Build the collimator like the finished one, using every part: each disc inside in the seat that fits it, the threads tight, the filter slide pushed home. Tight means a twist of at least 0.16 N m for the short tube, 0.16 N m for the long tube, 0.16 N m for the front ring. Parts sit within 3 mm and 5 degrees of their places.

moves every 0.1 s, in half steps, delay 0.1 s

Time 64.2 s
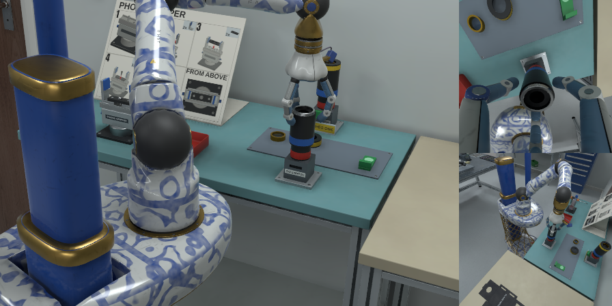C527 R544650605500600500551500414064t500460647i535520647m466520647e464581602

R499498498501382502500
R500500500501382502500
R500500500500382500500t500499500
R500498500500382500500e517462450
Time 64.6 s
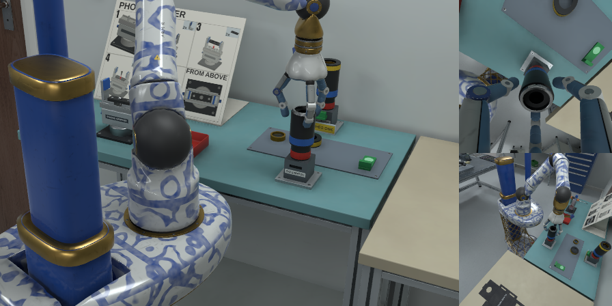C527 R544650605500600501597501475064t500461647i535520647m465520647e466573594

R501498502501382502500e516472457
R502500499501382502500
R500500500500382500500
R500498500500384500500
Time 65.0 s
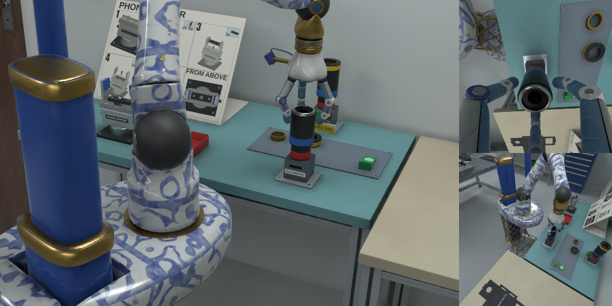C527 R544650605500600501573500569064t500460647i535520647m465520647e471563580

R500500500498382501500
R500500500499382503500
R500500500501382502500
R500500500501384502500
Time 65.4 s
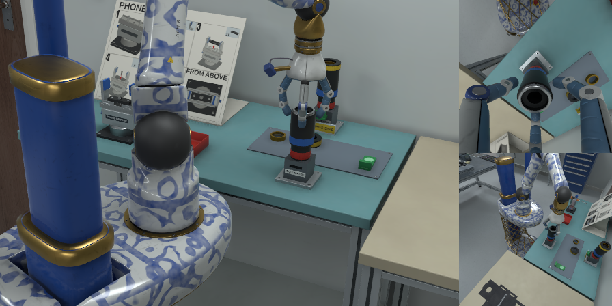C527 R544650605500600500503500600064t500460647i535520647m465520647e475560573

R502500499500382500500
R502498499500388500500t500505500i496497500m504497500
R499498498501400502500e502498496
R500500500501424502500t500505500i496497500m505497500
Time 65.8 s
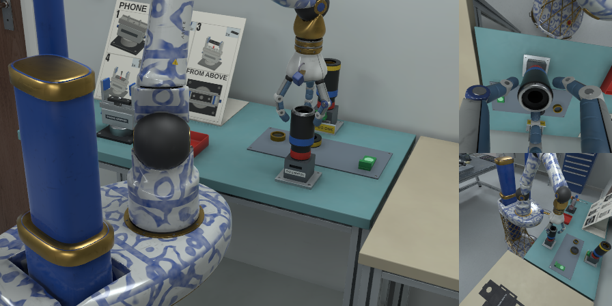C527 R544650605500600500419500559061t500462647i533519647m467519647e478558568

R498500501500462500500t500505500i495497500m505497500
R500500500t500501500i495497500m505498500
R500500500500500500500i498499500m505497500
Rt500505499i496497499m505498499
